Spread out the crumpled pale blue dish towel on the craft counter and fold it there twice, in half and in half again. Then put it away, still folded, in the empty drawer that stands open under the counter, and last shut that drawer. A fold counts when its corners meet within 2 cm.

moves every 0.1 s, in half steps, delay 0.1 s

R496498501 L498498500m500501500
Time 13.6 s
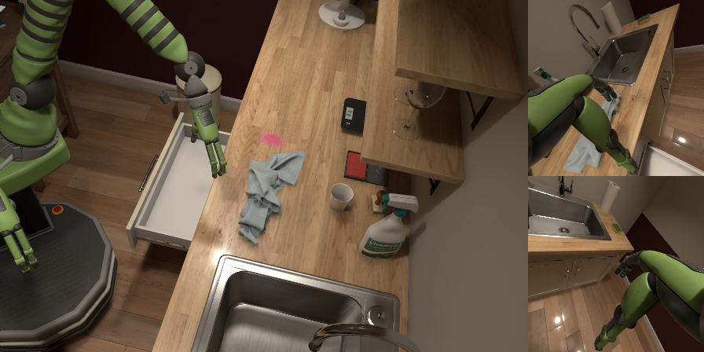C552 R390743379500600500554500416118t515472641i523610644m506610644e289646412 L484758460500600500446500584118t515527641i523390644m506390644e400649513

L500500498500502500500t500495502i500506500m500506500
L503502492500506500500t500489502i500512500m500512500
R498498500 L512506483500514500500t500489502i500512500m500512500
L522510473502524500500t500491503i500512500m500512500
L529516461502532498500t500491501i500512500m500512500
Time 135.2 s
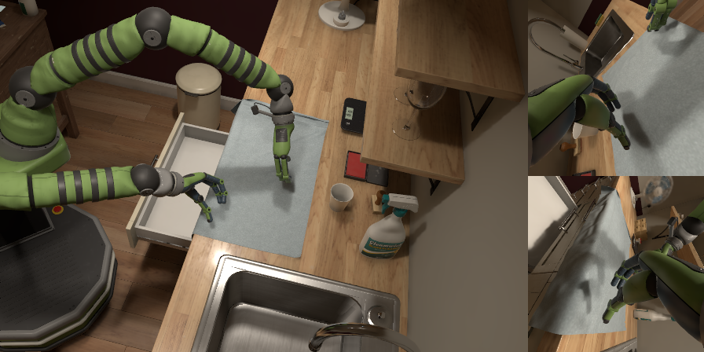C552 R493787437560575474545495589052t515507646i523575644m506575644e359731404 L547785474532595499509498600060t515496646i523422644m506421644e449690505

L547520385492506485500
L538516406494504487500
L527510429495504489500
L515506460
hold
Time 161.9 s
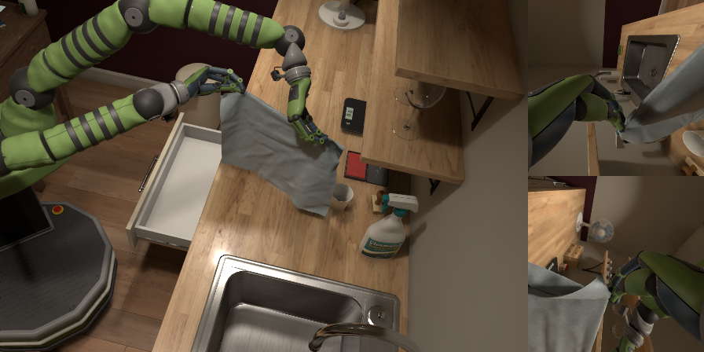C552 R505722489599515497506475597000t515541645i526546645m506541644e363731428 L559721451568565468543500590000t515467646i523455644m507458645e440678506

hold
hold
hold
hold
hold
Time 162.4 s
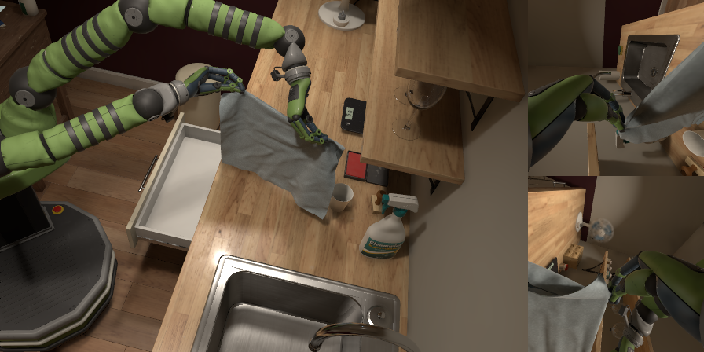C552 R505721489599515497506475597000t515541645i526546645m506541644e363731428 L559721451568565468543500590000t515467646i523455644m507458645e440678506

hold
hold
hold
hold
hold
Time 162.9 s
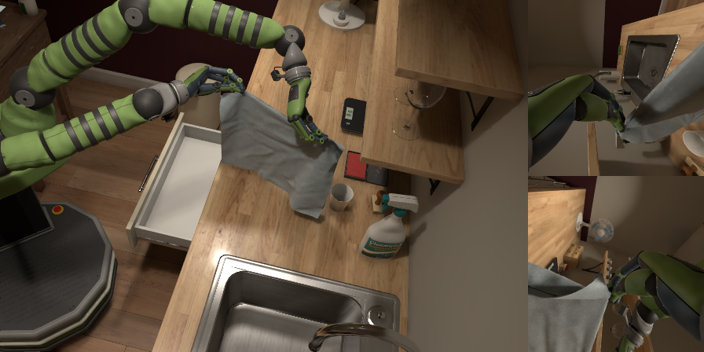C552 R505721489599515497506475597000t515541645i526546645m506541644e363731428 L559721451568565468543500590000t515467646i523455644m507458645e440678506

hold
hold
hold
hold
hold
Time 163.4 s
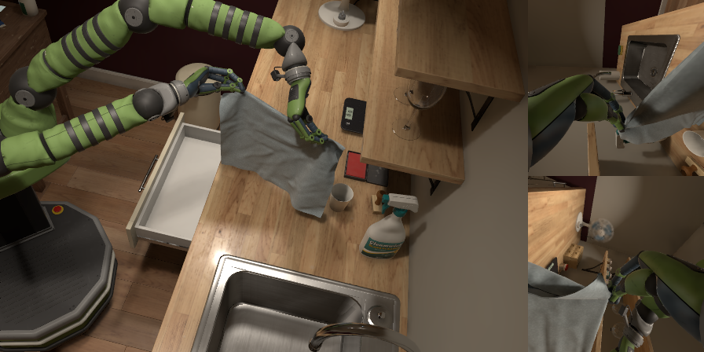C552 R505721489599515497506475597000t515541645i526546645m506541644e363731428 L559721451568565468543500590000t515467646i523455644m507458645e440678506

hold
hold
hold
hold
hold
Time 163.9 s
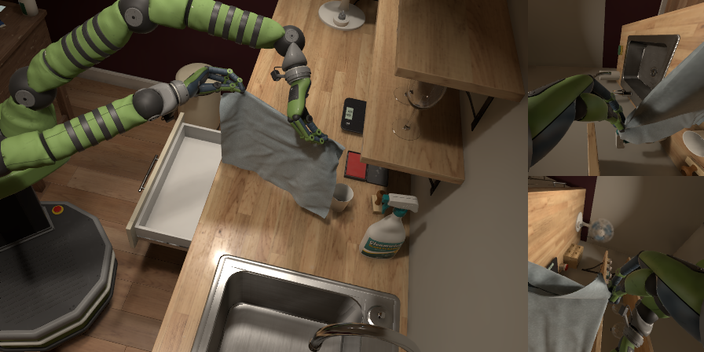C552 R505721489599515497506475597000t515541645i526546645m506541644e363731428 L559721451568565468543500590000t515467646i523455644m507458645e440678506

hold
hold
hold
hold
hold
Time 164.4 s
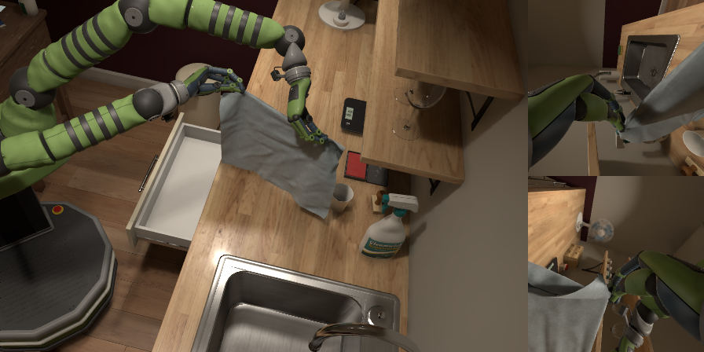C552 R505721489599515497506475597000t515541645i526546645m506541644e363731428 L559721451568565468543500590000t515467646i523455644m507458645e440678506

hold
hold
hold
hold
hold
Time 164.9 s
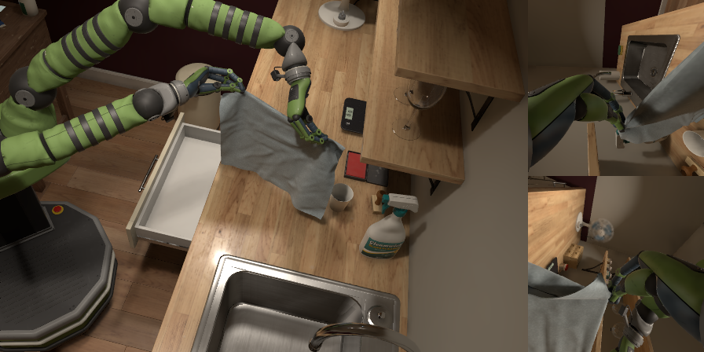C552 R505721489599515497506475597000t515541645i526546645m506541644e363731428 L559721451568565468543500590000t515467646i523455644m507458645e440678506

hold
hold
hold
hold
hold
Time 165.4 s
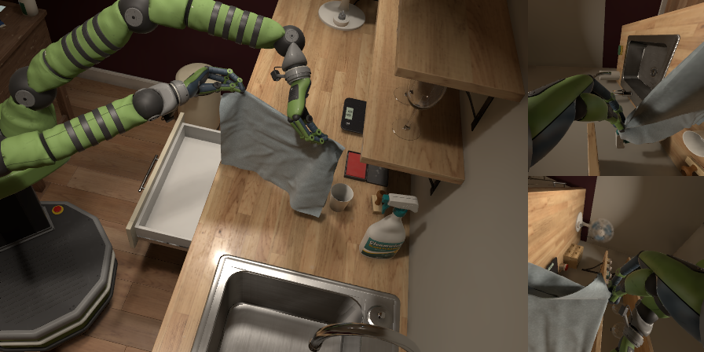C552 R505721489599515497506475597000t515541645i526546645m506541644e363731428 L559721451568565468543500590000t515467646i523455644m507458645e440678506

hold
hold
hold
hold
hold
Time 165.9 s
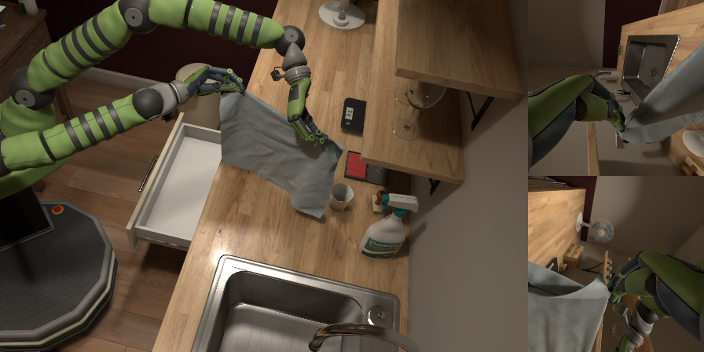C552 R505721489599515497506475597000t515541645i526546645m506541644e363731428 L559721451568565468543500590000t515467646i523455644m507458645e440678506

hold
hold
hold
hold
hold
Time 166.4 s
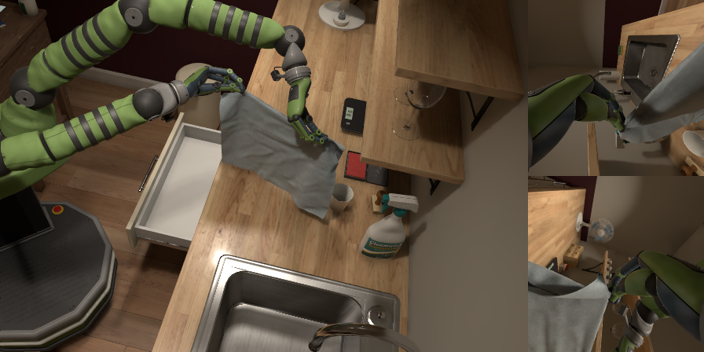C552 R505721489599515497506475597000t515541645i526546645m506541644e363731428 L559721451568565468543500590000t515467646i523455644m507458645e440678506

hold
hold
hold
hold
hold
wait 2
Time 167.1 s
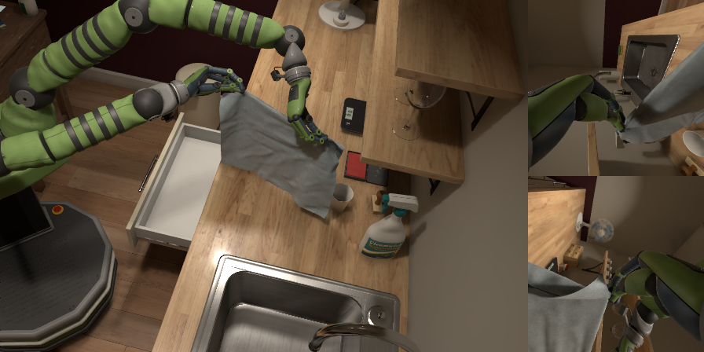C552 R505721489599515497506475597000t515541645i526546645m506541644e363731428 L559721451568565468543500590000t515467646i523455644m507458645e440678506

hold
hold
hold
hold
hold
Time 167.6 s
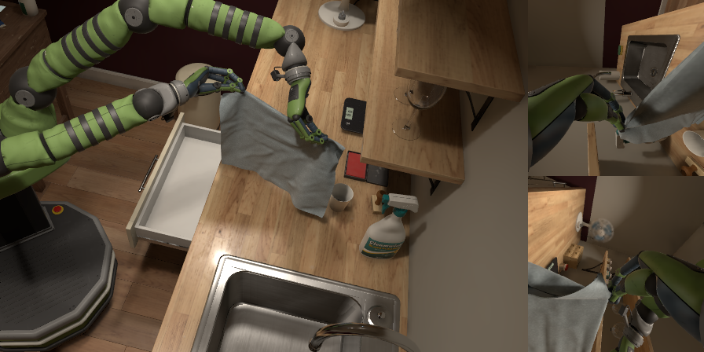C552 R505721489599515497506475597000t515541645i526546645m506541644e363731428 L559721451568565468543500590000t515467646i523455644m507458645e440678506

hold
hold
hold
hold
hold
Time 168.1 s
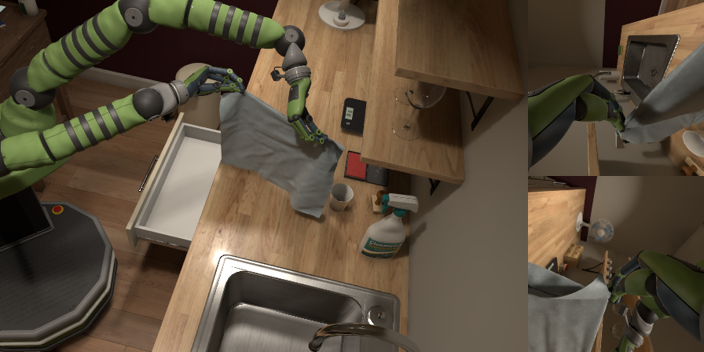C552 R505721489599515497506475597000t515541645i526546645m506541644e363731428 L559721451568565468543500590000t515467646i523455644m507458645e440678506

hold
hold
hold
hold
hold
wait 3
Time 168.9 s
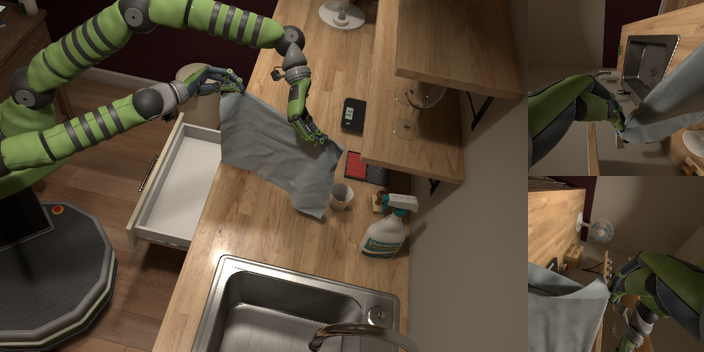C552 R505721490599515497506475597000t515541645i526546645m506541644e363731428 L559721451568565468543500590000t515467646i523455644m507458645e440678506

hold
hold
hold
hold
hold
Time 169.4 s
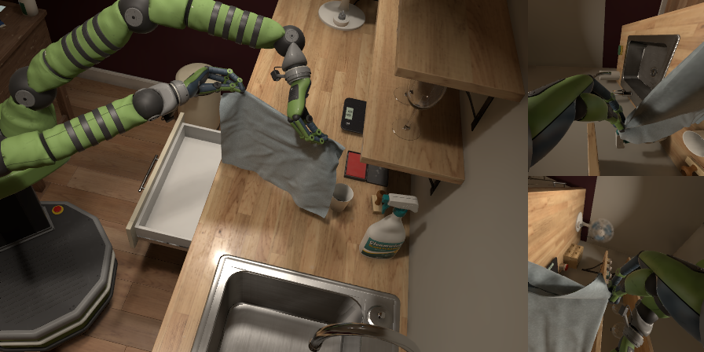C552 R505721489599515497506475597000t515541645i526546645m506541644e363731428 L559721451568565468543500590000t515467646i523455644m507458645e440678506

hold
R489502494499498504500 L493504495500500502500
R485510488499498508500 L487512488
R477522475496496516500 L477526475501500504500
R468534464495494524500 L469538462503500506500
R460548452494494531500e490472434 L462552451505502509500
R455558444495496540500t501515497e486472434 L457562444505502511500e499496476
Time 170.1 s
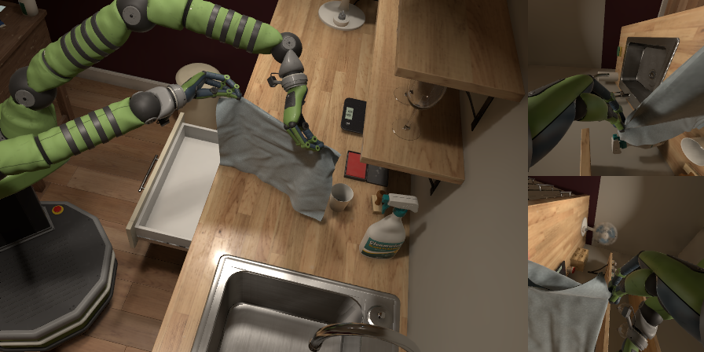C552 R503726486597523499506477597000t515541645i526546645m506541644e362728422 L556726447567567468543500590000t515467646i523455644m507458645e440677505

R453566439496500544500t502518497i494487494m500494497e484470437 L453570439507504511500
R452570435496504544500t502522496i494485493m500493496e485470442 L452574435506504513500
R448574433498508544500t503525495i494484492m499492496e479466441 L448578431506504513500
R447576429501512542500t503528494i494482490m499491495e479464443 L447580429506504513500
R447576429503516541500t503531492i493480489m499490494e475466444 L445582426506504513500
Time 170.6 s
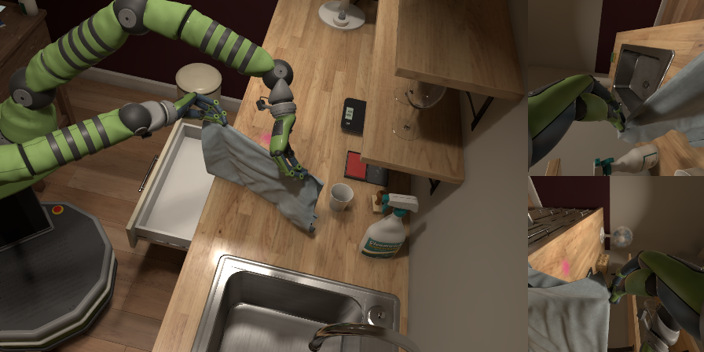C552 R494741474587549497513482597000t514541645i525546645m505541644e359722408 L547741435560574470545500589000t515468646i523455644m507458645e439676501

R445578428503518539500 L443580426508504513500
R447578427503518537500t504530493 L443580424508504515500
R447578427503518537500 L443580424508504515500
R447578425505518537500m501491495 L443582424506504515500
R447580427505518539500t504527494i496481490m501492495 L443582424506504513500
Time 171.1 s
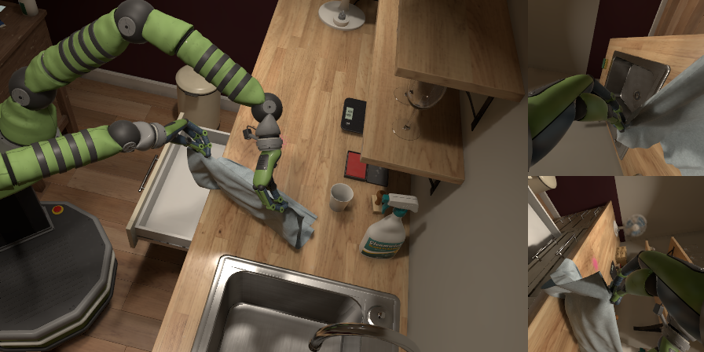C552 R483757459572569490528485595000t513542645i523546645m504540643e353715398 L536757420552581472547500588000t515467646i523455644m507458645e440677495

R449578427507518537500t504522496i496484492m501493497 L445580426506504513500
R450580431507520537500t503515498i498487494m500495498 L447582429508504513500
R452580433511524536500t503513498i500488494m500496498 L450582431508504515500
R456580436514526534500i498488494 L452582433508504515500
R458580438516528532500e490520470 L454582438508502515500
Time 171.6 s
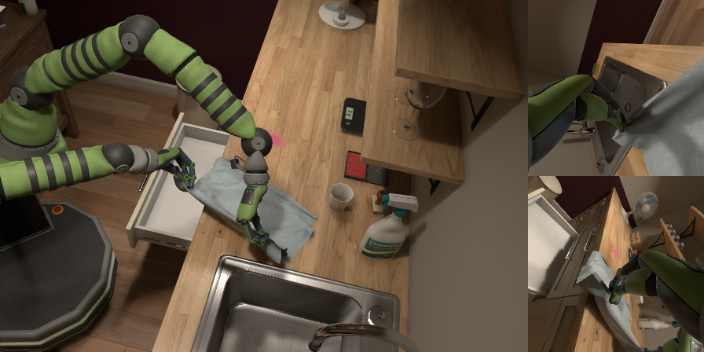C552 R473774445551585486544488589000t514541645i525547645m505540643e350714390 L526774406543587475549500587000t515467646i523455644m507458645e444682486

R459580440516528530500i496488495 L455578440506502513500
R463574445515524526500 L459574446507502511500
R464568449513520522500 L462566449505502509500
R467558457510516515500 L467554457505502507500
R470550464507512511500 L471544462
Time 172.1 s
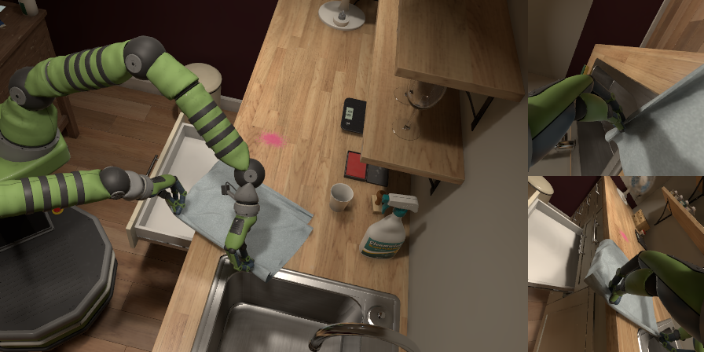C552 R465790434532594488560489579000t515541645i525547645m505540643e348717385 L517790395536591479551500586000t515467646i523455644m507457645e447690477

R477536473505508507500 L477530473502500502500
R484524482 L484520482500500502500
R489514489 L489510489
hold
hold
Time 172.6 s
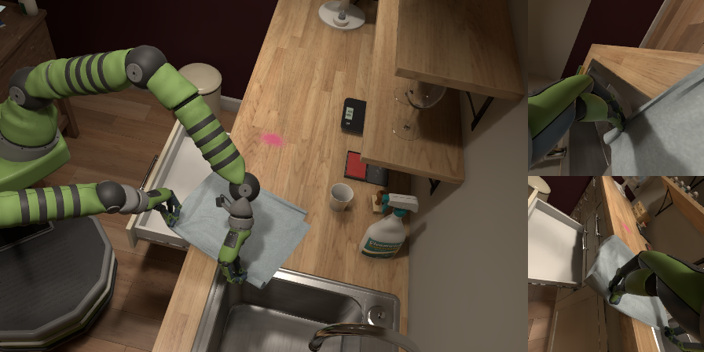C552 R461796429528595490564489576000t515541645i525547645m505540643e346719381 L514796391533592480551500586000t515467646i523455644m507458645e448694473

hold
hold
hold
hold
R500498502
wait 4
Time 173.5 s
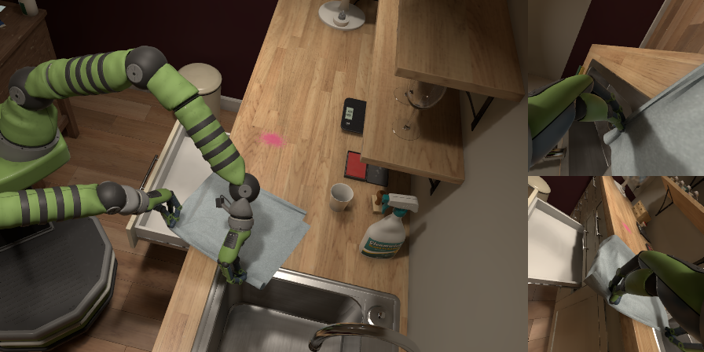C552 R462797429528595490564490576000t515541645i525547645m505540643e346720381 L514796390533592480551500586000t515467646i523455644m507458645e448694473

hold
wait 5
Rt501510499i496491495m500499499 Lt501487499i498507496m499504497
Rt501496501i498501497m501509500 Lt500498500i500496498m500493498
Rt500481502i500513498m501516501 Lt500511501i500484500m500481500
Rt500475502i500515499m501523503 Lt500516500i500481500m500485499
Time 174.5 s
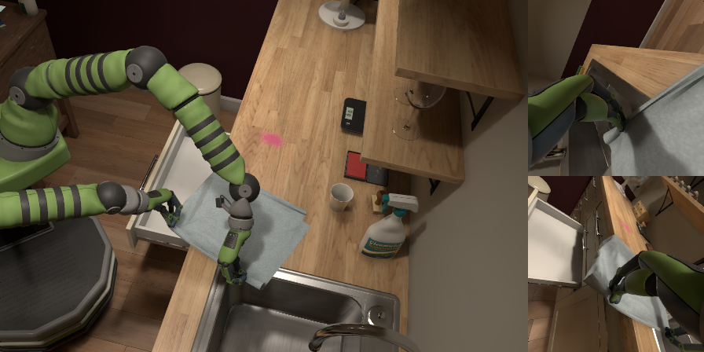C552 R462797429528595490564490576000t515543645i525551645m505543643e346720381 L514796390533592480551500586000t515467646i523453643m506454643e448694473

Rt499471501i498513499m500518502 Lt500516500i500484500m500484500
Rt500488500i498507500m500510500 Lt500508500i500493500m500493500
Rt500497500
Ri500499500
R496492499i500499500 L496492499
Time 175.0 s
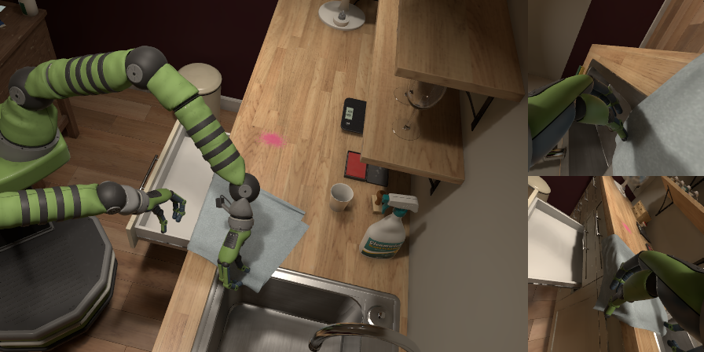C552 R461797429528595490564489576034t515516647i523565644m506564644e346720381 L514796390533592480551500586033t515483647i523435644m506436644e448694473

R494484497 L494482497
R491466493 L493466495
R489448489 L491448491500498500500
R488438486 L495440495500492502500
R488438486 L503440506501484504500
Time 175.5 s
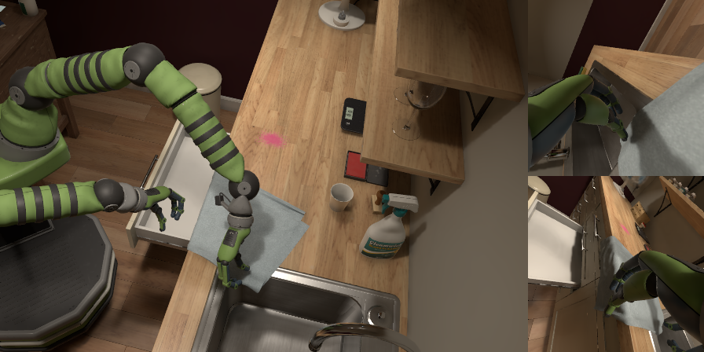C552 R461792428528595490564489576033t515517647i523564644m506565644e345717380 L513791389533592480551500586033t515483647i523435644m506436644e447692473

R487446488 L517448524501474508500
R489458491 L529462540501464510500e487476504
R491468493 L541470554500458512500e491482507
R493474493 L547478561500454514500
R493478495 L550480565500452514500
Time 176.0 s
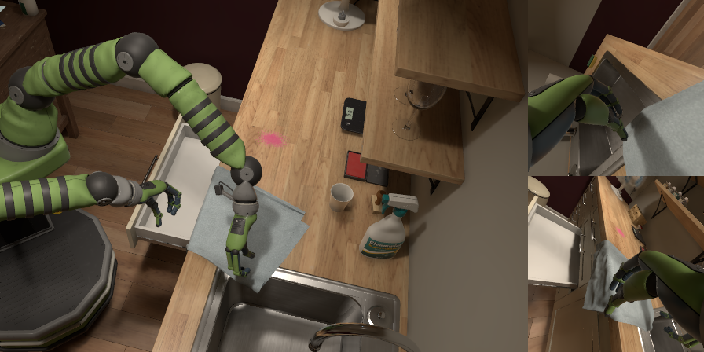C552 R459783426528595490564489576033t515517647i523564644m506565644e342712378 L518783395531594487532502595033t515483647i523435644m506436644e444686474

R493478495e495500493 L550480565500450514500
R493476495 L550480567500450514500
R493476495 L550480565500450514500
R495476495 L550482565500450514500
R495478495 L552486565500450514500
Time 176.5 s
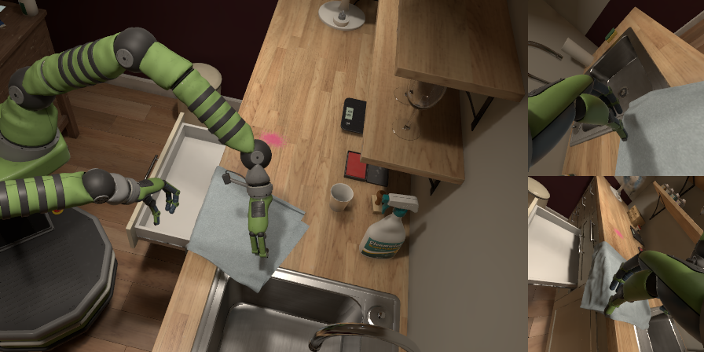C552 R458779425528595490564489576033t515517647i523564644m506565644e341711377 L528780408524597496499504600033t515483647i523435644m506436644e443684476

R495480495 L552490565500450514500t500496500i500505500m500505500
R494482497 L552498565500450514500
R494484497 L552502565500450514500t500496500i500505500m500505500
R494486499 L550508565500450514500t500496500i500505500m500505500
R494486497 L550510567500450514500t500496500i500504500
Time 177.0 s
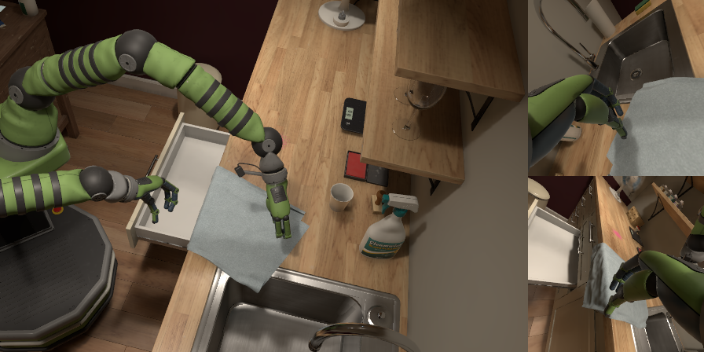C552 R458776424528595490564490576033t515517647i523564644m506565644e340709376 L538779421514599503466502594024t515479647i523440644m506441644e443685476

R494486497 L552510567500450514500t500496500
R494486497 L552512567502450514500t500500499
R496486499 L552510567502450514500t500495500i499504499m500502499
R496486499 L550510565502452514500t500499500i500501500m499500500
R496486499 L548510565500452514500t500498500
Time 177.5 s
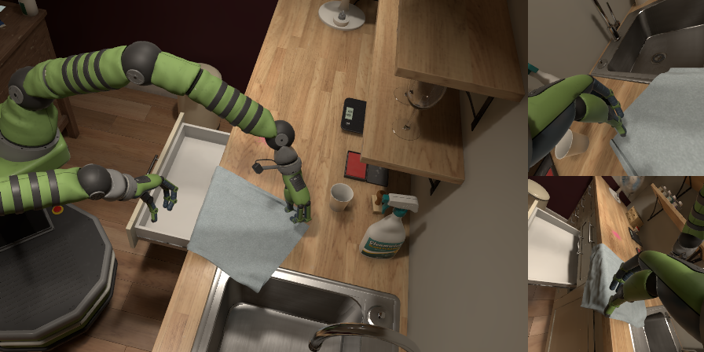C552 R457774423528595490564489576033t515517647i523564644m506565644e339708376 L548782434501600506437496577014t515474647i523446643m506445643e446691473

R496486499 L543510556501458510500i500498500m500499500
L533506545501468508500
R496492499 L520502529501478504500i500499500
hold
R496496499 L503498508500494500500
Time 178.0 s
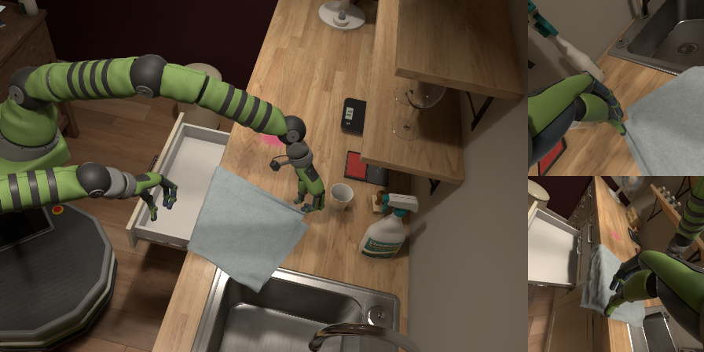C552 R457772423528595490564490576033t515517647i523564644m506565644e339707376 L555784443493600506421491560015t515474647i523444644m506444643e450699472

hold
hold
hold
R496498498 L496498501500496500500t500503500i500497500m500497500
R497498496 L496498503500488500500t500505500i500496500m500495500
R495498491 L496500503498478500500i500496500e491496477
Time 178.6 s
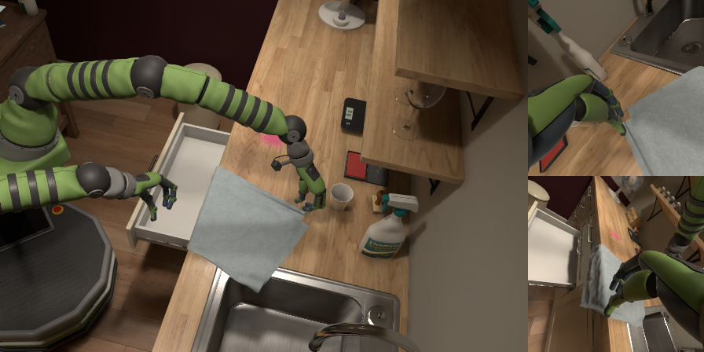C552 R457772423528595490564490576033t515517647i523564644m506565644e338707376 L556784444493600506419491558017t515475647i523443644m506443643e450700472

R496498487 L495500505498468498500
R494498483 L495502505498458498500
R494498481 L495502505498452498500
R494498481 L495502507498450498500
R496498481 L495504507498450498500
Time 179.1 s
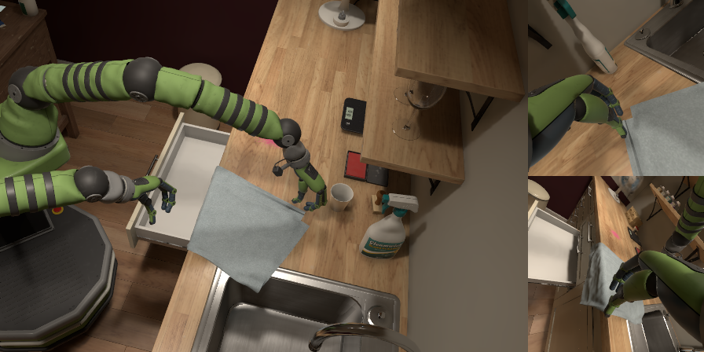C552 R457772420528595490564489576033t515517647i523564644m506565644e338707375 L556785445492600502408492537024t515478647i523440644m506439643e448697466

R496498481 L495502507498450498500
R495498479 L495502507498450498500
R495496479 L493502507498450498500
R495496479 L493502507498450498500
R494496481 L495502507498450498500
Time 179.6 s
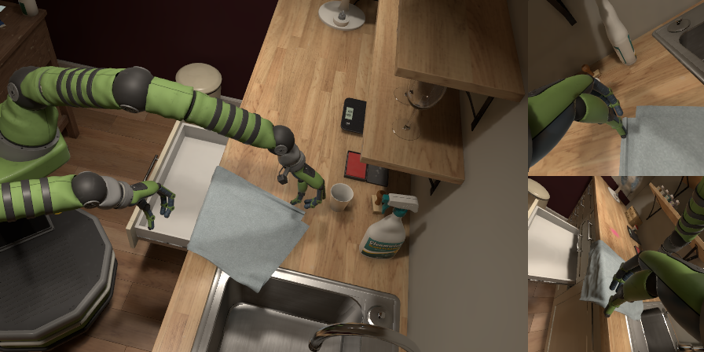C552 R456772416528595490564489576033t515517647i523564644m506565644e337708373 L555786446493600498400493504024t515478647i523440644m506439643e444697457

R494498481 L495502507500450498500
R494498481 L495502505500450498500
R495498479 L493502505500450498500
R495498479 L493502505498448498500
R495498479 L493502505498448498500
